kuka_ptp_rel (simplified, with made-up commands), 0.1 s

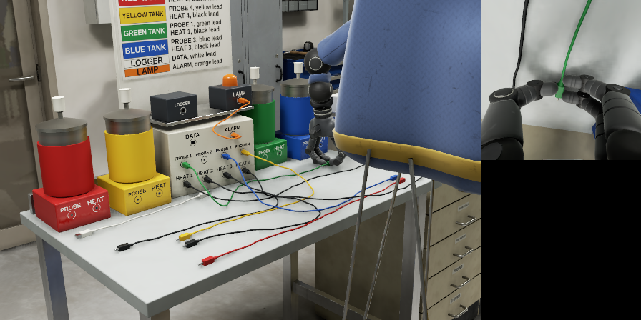R joints 86 63 -123 83 -59 -7 113, 678 -697 8, -3 -17 -98, 100 -2 -2, 6, tips 0 -16 158, 15 12 160, -15 12 160. Torso joints 850. Base. Camera -270 896 575, 62 -73 -28, -77 -64 -3

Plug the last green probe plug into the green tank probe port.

PTP_REL {A1 0.34, A2 0.23, A3 0.16, A4 0.35, A5 -0.46, A6 -0.08, A7 0.04}
GRIP(0.0)
